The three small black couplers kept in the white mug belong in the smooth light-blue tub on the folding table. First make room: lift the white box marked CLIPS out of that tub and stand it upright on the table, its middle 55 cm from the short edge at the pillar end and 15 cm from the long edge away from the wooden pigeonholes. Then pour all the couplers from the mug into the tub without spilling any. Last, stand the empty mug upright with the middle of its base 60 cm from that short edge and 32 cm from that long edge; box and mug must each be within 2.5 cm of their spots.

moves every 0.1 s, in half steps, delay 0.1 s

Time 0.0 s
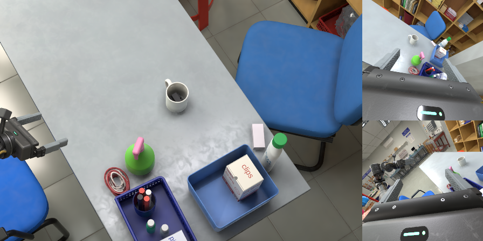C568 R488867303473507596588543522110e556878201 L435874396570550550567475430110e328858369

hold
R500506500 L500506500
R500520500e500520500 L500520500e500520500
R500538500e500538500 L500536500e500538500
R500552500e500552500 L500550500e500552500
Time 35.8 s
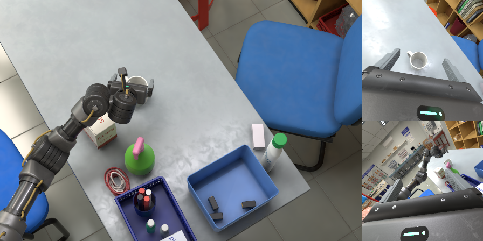C568 R488880303473507596588543522110e556891201 L484941468511564576599500486110e423931396

done
